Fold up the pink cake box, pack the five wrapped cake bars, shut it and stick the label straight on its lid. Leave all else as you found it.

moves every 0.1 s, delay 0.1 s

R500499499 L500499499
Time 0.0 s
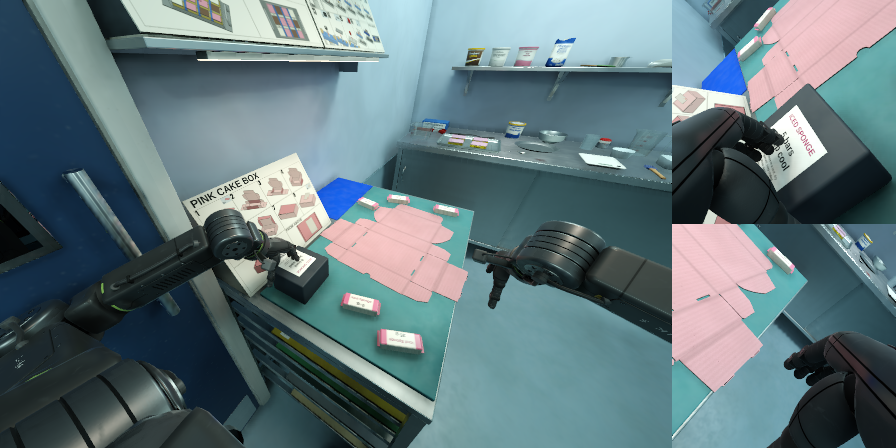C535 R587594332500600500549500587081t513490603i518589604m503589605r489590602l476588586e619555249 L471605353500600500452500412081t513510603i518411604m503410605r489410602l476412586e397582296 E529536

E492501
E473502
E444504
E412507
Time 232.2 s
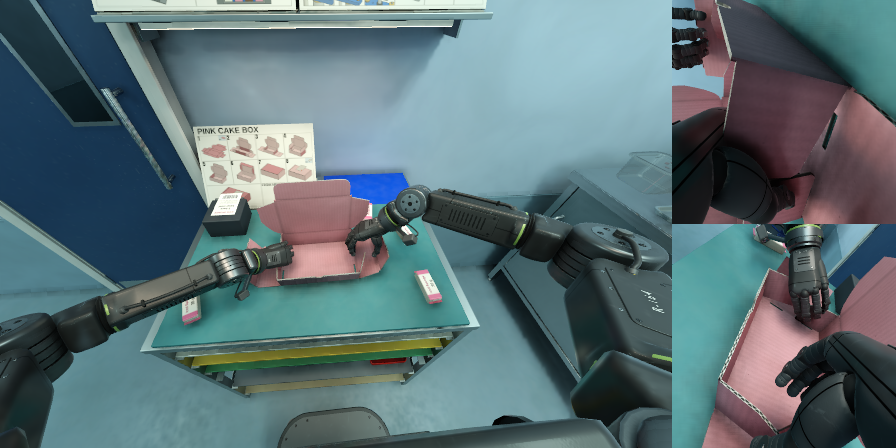C545 R523627348499600493401500514043t513511605i518567605m503567605r490568602l477569592e602572304 L463639356489571569401500483000t505466603i517458604m505457605r489456601l477457591e393586275 E495546

R499522501t501516498i500492499m500495499
R498513501t500502500i500498500m500499500
Rm500499500
hold
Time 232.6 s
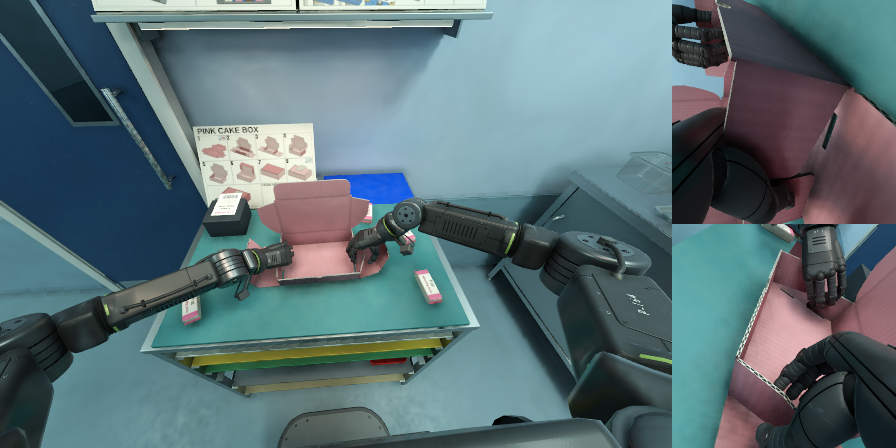C545 R523633348500600493401500514028t513521604i518561605m503563605r490564602l477566592e601575304 L463639356489571569401500483000t505466603i517458604m505457605r489456601l477457591e393586275 E495546

Rt500502500i500497500m500497500r500498500l500497500
Rt500504500i500495500m500495500r500495500l500494500
Rt500505500i500495500m500495500
Rt500504500i500495500m500495500r500496500l500494500
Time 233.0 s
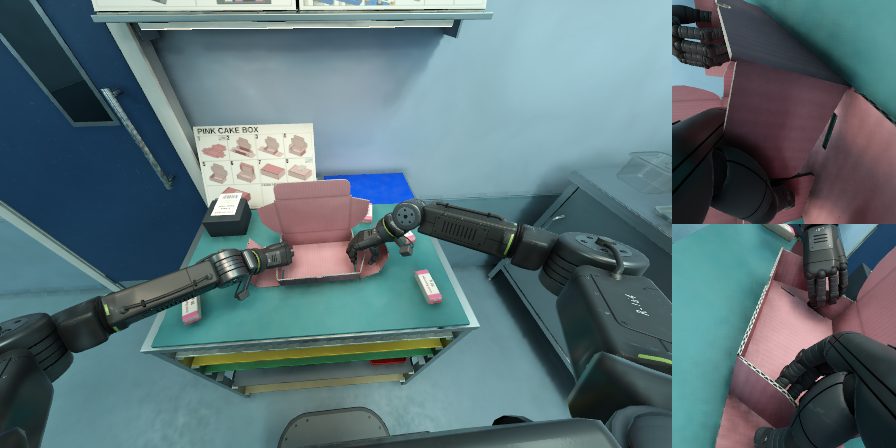C545 R523634348500600494401500514028t513519604i518559605m503560605r490561602l477562592e601575304 L463639356489571569401500483000t505466603i517458604m505457605r489456601l477457591e393586275 E495546

Rt500504500i500496500m500495500r500496500
Rt500504499i500497499m500499499r500496500
Rt501514496i500492498m500496499
Rt500501500i500499500m500499500
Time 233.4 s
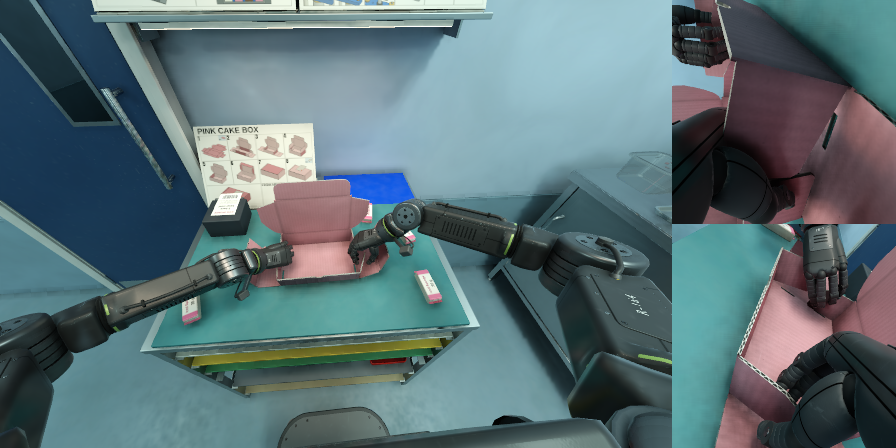C545 R523634348500600494401500514019t513523604i518555605m503556605r490557602l477557592e601575304 L463639356489571569401500483000t505466603i517458604m505457605r489456601l477457591e393586275 E495546

Rt500507498i500496499m500497500
Rt499494502i500504501m500501501
Rt499497502i500500501m500498501r500498500l500497500
Rt499499502i500498501m500496501r500496500l500495500
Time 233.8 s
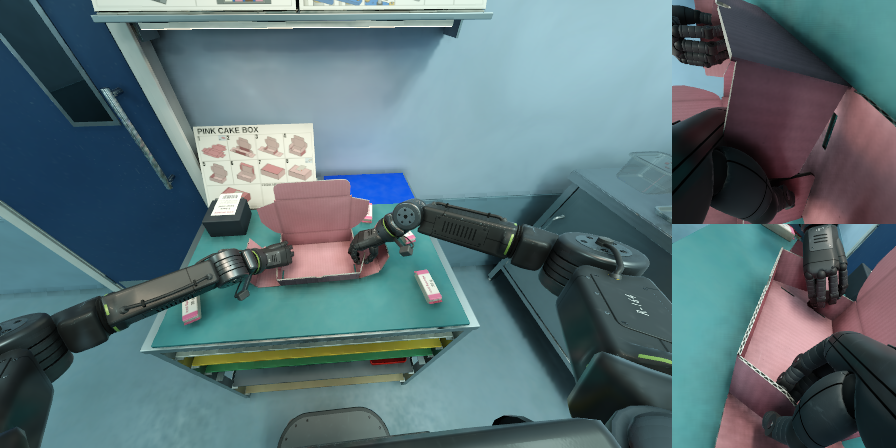C545 R523634348500600494401500514012t513528603i518552605m503554605r490555602l477557592e601575304 L463639356489571569401500483000t505466603i517458604m505457605r489456601l477457591e393586275 E495546

Rt500503500m500495500l500495500
Rt500506500i500494500m500494500r500496500l500495500
Rt500505500i500495500m500494500r500496500l500495500
Rt500505500i500494500m500494500r500496500l500495500
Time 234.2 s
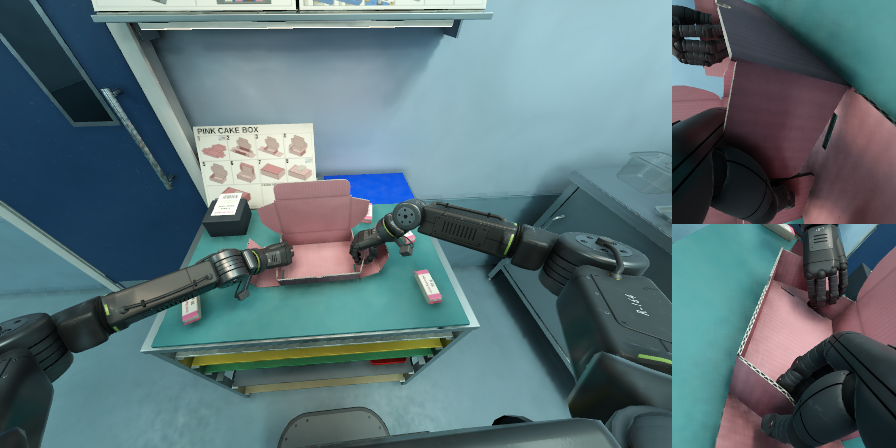C545 R523634348500600494401500514005t512530605i518548606m503548606r490551602l476551592e601575304 L463639356489571569401500483000t505466603i517458604m505457605r489456601l477457591e393586275 E495546

Rt500505500i500495500m500495500r500496500l500495500
Rt501508497i499495498m500498498r500493500l500493500
Rt503524488i499487493m501495496r500492500
Rt505536477i498480489m501491494
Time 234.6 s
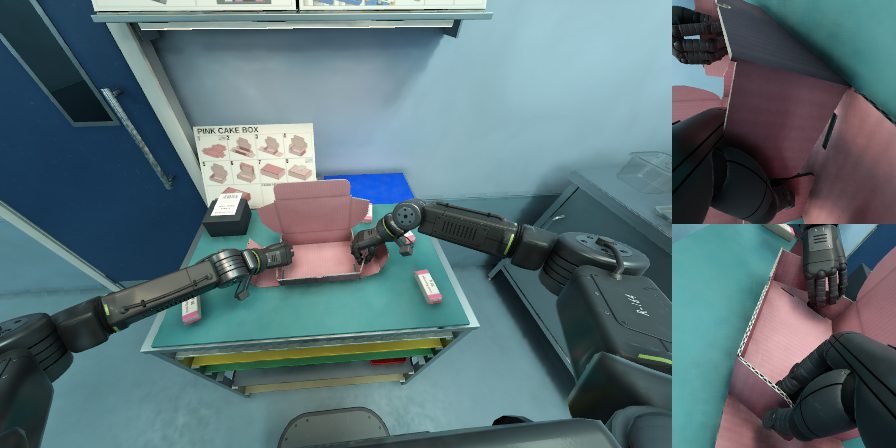C545 R523634348500600494401500514000t513532605i518545606m503544606r490546602l476545592e601575304 L463639356489571569401500483000t505466603i517458604m505457605r489456601l477457591e393586275 E495546

R498501501t506537475i498478487m501489494l501499500
R493501502499500500500t505536476i497477487r501494497l501499500
R488501504498500500500r501493496
R485502505497500500500i498478488m497489494
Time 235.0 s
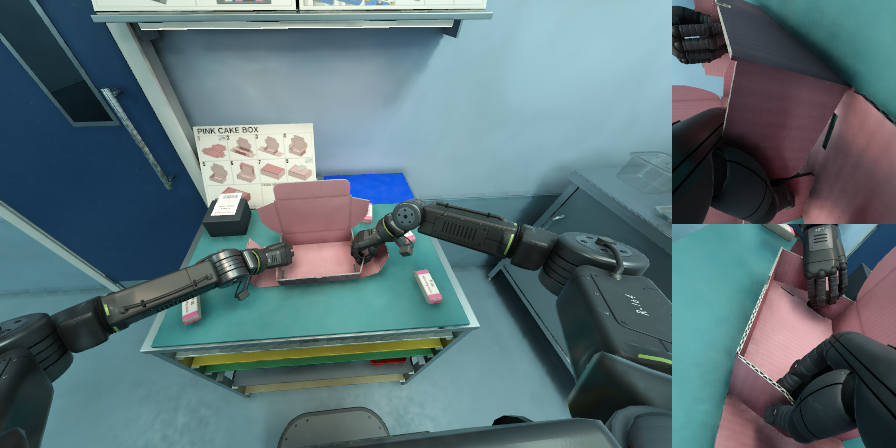C545 R523634348499600494401500514000t514535604i518545605m507544605r490542603l477541592e600575304 L463639356489571569401500483000t505466603i517458604m505457605r489456601l477457591e393586275 E495546

R484503506496500500500
R486506507495500501500t506537475i498481490r502492496
R489508508494500501500
R492509509493501501500i498484491r503489495e486504507
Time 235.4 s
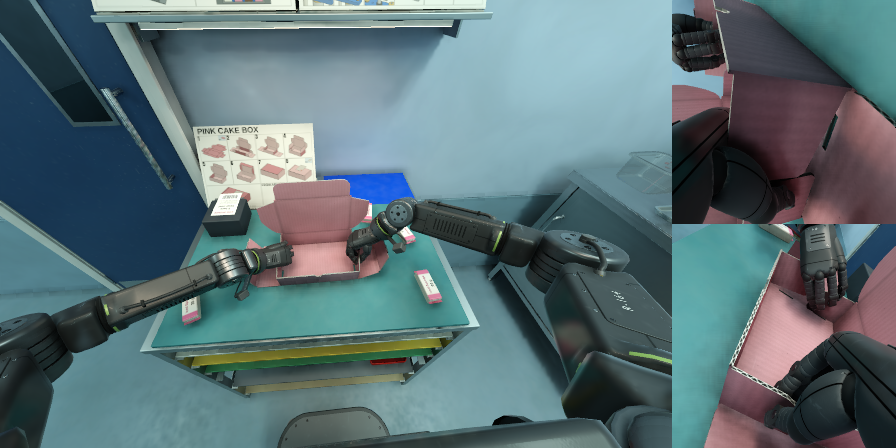C545 R519635349499599490401501513000t512533604i518541604m507543604r489545603l477541592e596576306 L463639356488571569401500483000t505467603i517458604m505457605r489456601l477457591e393586275 E495546

R494510508494501501500r502488494l497502501e488503506
R495510507r502487493l495504502
R496511507i498485492m497489494l492506502 L497513501
Ri498483490m497490495r501490495l495504502 L498512501501500501500
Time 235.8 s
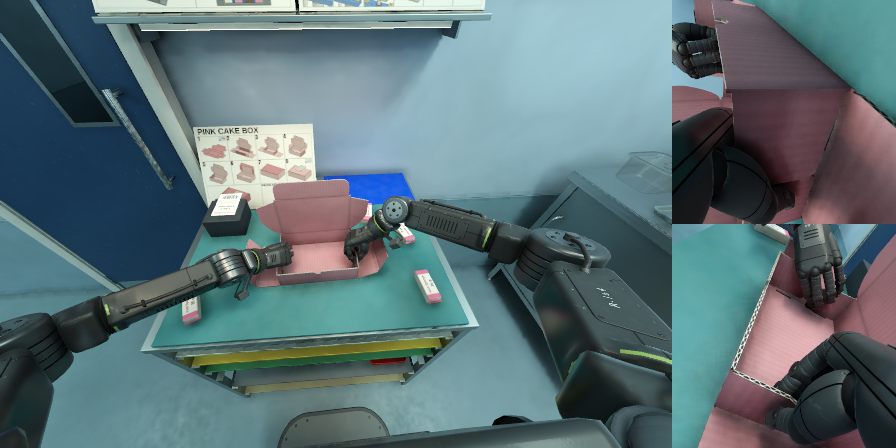C545 R518636351498599484401500513000t512532604i518541604m507543605r490546604l482536590e593577309 L463640356488571569401500483000t505467603i517458604m505457605r489456601l476457591e393586276 E495546

L498511501505500501500
L499509501508500502500
L499508501509500502500
L499507500510500502500
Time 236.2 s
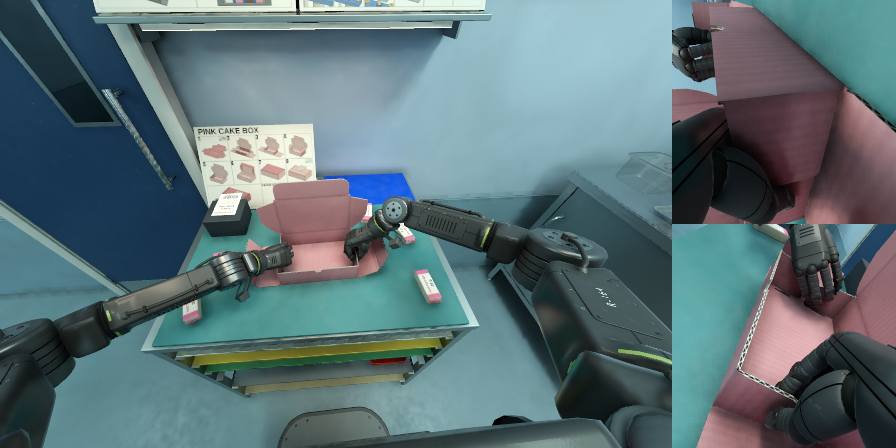C545 R518637352497599485401500514000t511533604i517541604m505544606r487547604l485535588e593577309 L463640356487566574401500483000t505467603i517458604m505457605r489456601l476457591e394590272 E495546

L499506500510500502500
L499505500509500502500
L499504500508500502500
hold
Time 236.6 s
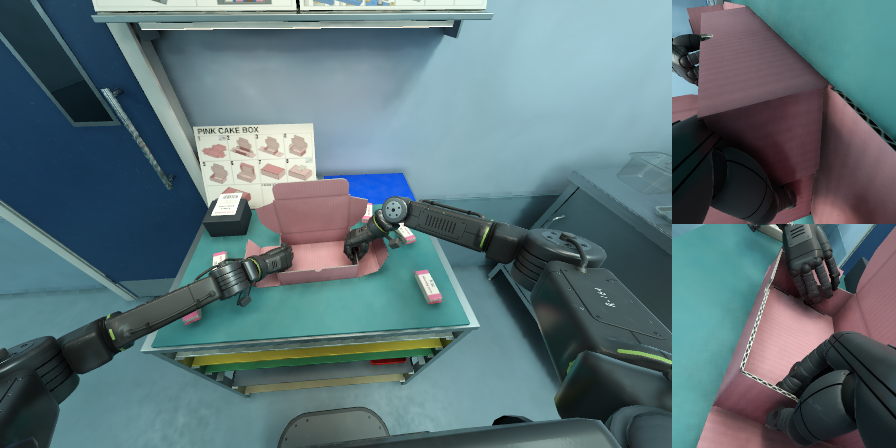C545 R518637352497599484401500514000t510533604i517541604m505544606r487548604l483536589e593577308 L463639356486559580402500483000t506467603i517458604m505457605r489457601l476457591e395594269 E495546

L499505500504500501500
hold
Rm499489493l496503501 L499505500
hold
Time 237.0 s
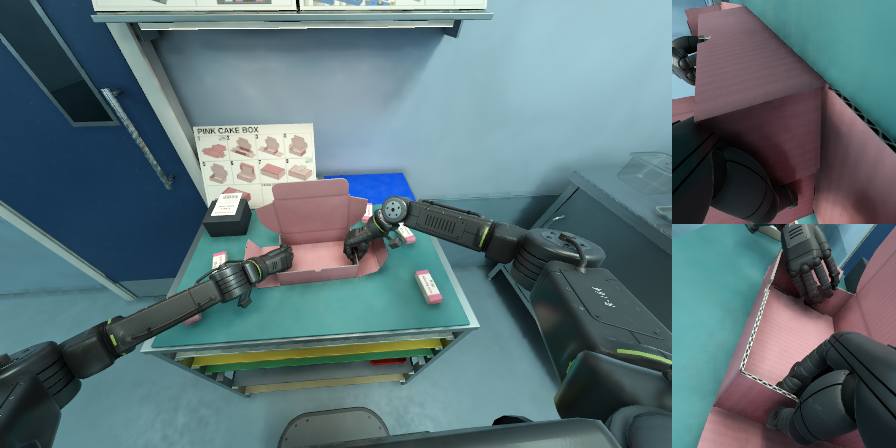C545 R518637352497599484401500513000t510533604i517541604m505544605r487548604l482537590e592577308 L463639356485557581402500482000t507467603i517458604m505457605r489457601l477457591e395595267 E495546

hold
L499505500505499501500
L498506500507498501500
L498506500508499501500
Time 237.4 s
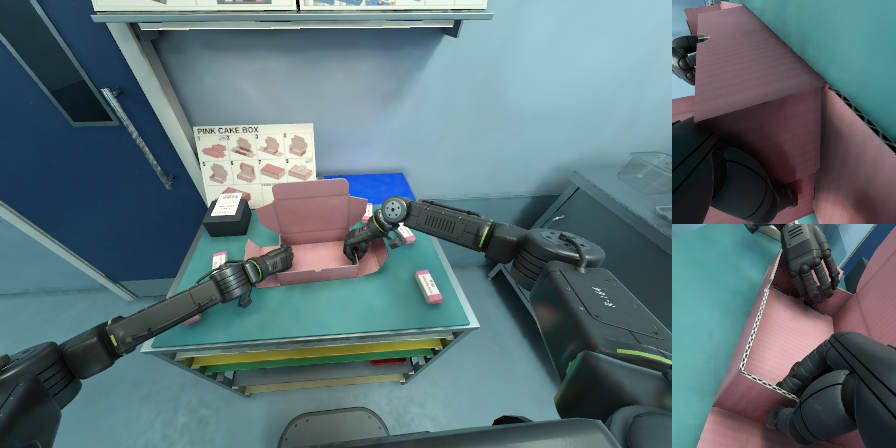C545 R517637352497599484401500513000t510533604i517541604m507544605r487548605l483536589e593578308 L463639356485557581402500482000t507467603i517458604m505457605r489457601l477457591e395595267 E495546

Rr503488495l497504502 L497507499509499501500
hold
hold
Rl500503501
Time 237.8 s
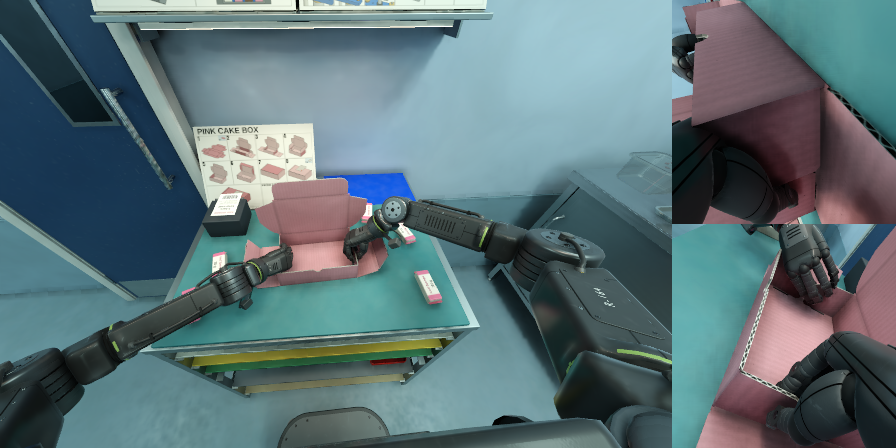C545 R517637352497599484401499513000t511533604i517541604m507544605r488548605l481537590e592578308 L462639356483555582402500480000t507467603i517458604m505457606r489456601l477457591e395597266 E495546

L498507500507501501500
hold
Rr502488495l502503501 L498507500
hold
Rl503503501
hold
L497507500509501501500
L497507500510501501500
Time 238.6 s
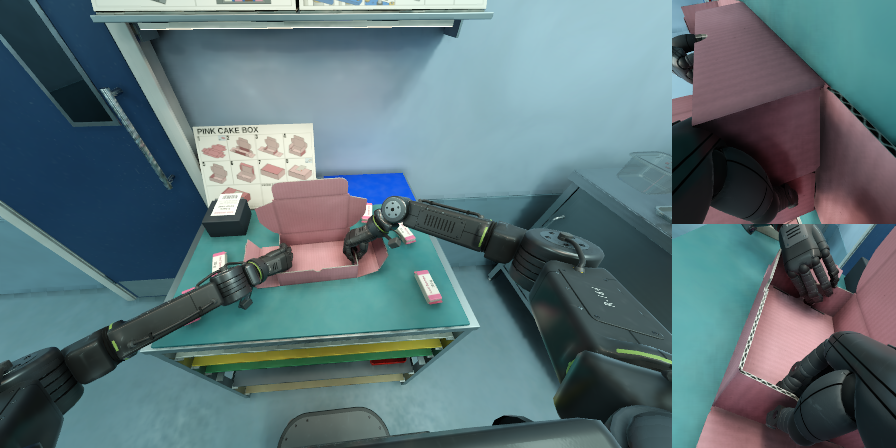C545 R517637352497599483401500513000t511533604i517541604m507544605r489548605l483538590e592578308 L462639355483555582402499480000t507467603i517458604m505457606r489456601l477457591e395597266 E495546

L497507501511501501500
L497507501512501501500
R500504500
R502504500t506529484i499486493m497490495r501492497l502503500
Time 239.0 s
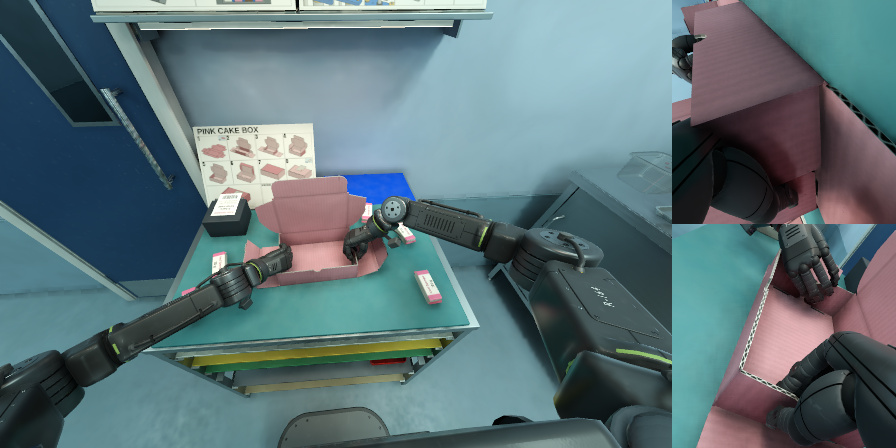C545 R517637352497599483401500513000t511534604i517541604m507544605r489548605l484538590e592578308 L462638356482552583402499480000t508467603i517458604m505457606r489456601l477458591e396598265 E495546

R502503500t502511496i500495498m499497499r500497499l502502500 L497508501
Rt500499500i500500499m501500500r500501500l499500500
Rt500498500i500501499m503500499l500501500
Rt500498500i500501499m501501499r501501499l500502501
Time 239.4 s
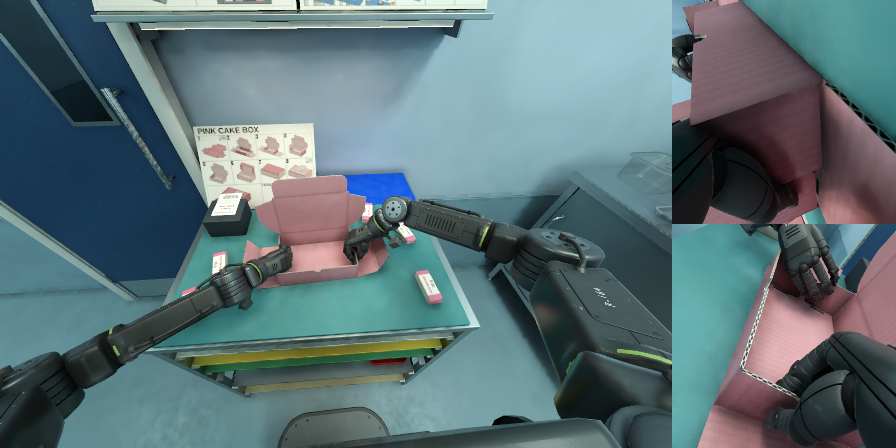C545 R518637352497599483401500513000t510532604i518544604m506547606r489551605l484539590e592578308 L462638355482552583402499480000t507467603i517458604m505457606r489456601l477458591e396598264 E495546

Rt500497500i500501500m501501499r501502499l500503501
Rt501495500i500506500m500505499r500505499l499509502
Rt502490501i500514501m499511500r500509498l497517501
Rt502486500i500521500m497518499r501513497l495527500
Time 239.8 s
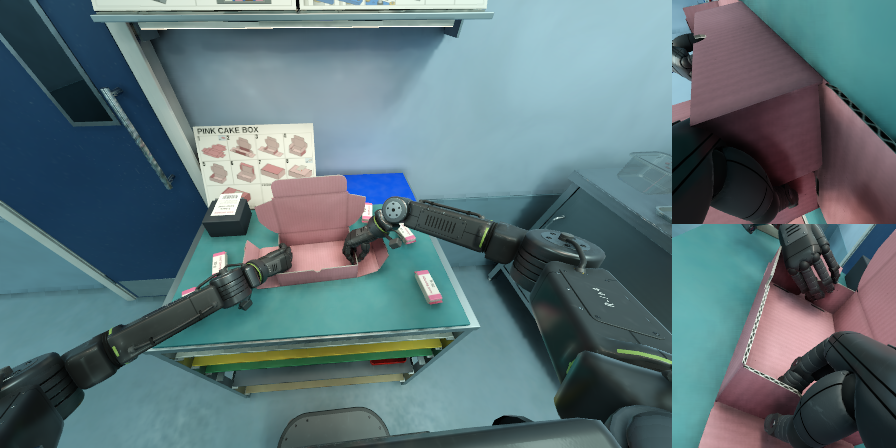C545 R518638352498599483401500514012t511527604i518550604m507553605r489557604l483547592e593578308 L462638355482552584402499480000t507467603i517458604m505457605r489457601l477458591e396598264 E495546

Rt501488500i500515500m498512500r501510497l494523499 L498508502509501501500
Ri500506500m498505500r501508498l495516498
Rl495512497
Rl495508497
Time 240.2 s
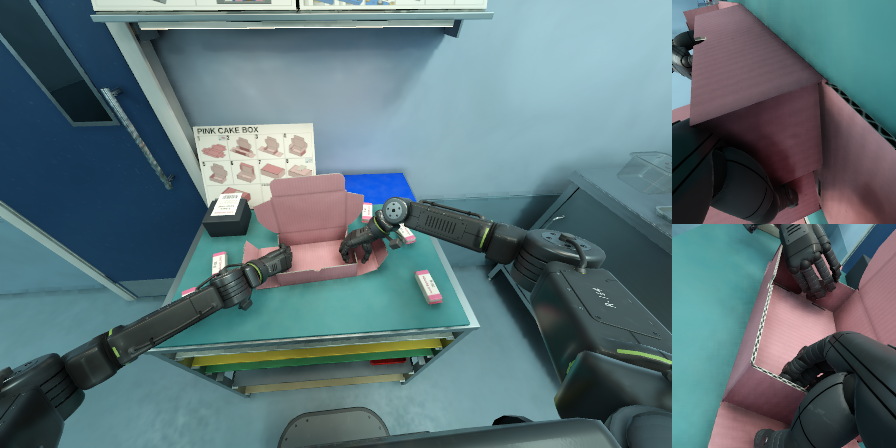C545 R518638352498599483401500514036t512516604i518565605m504564605r491569601l477569591e593578308 L462638355482551584402499480000t507467603i517458604m505457605r489457601l477458591e396598264 E495546

Rm499500500r499500500l496506498
R499498500t500498500i500501500m499502500l497504499
R499489500r499499501l501499501
R499476500t500497500i500503500m500503500l503496502
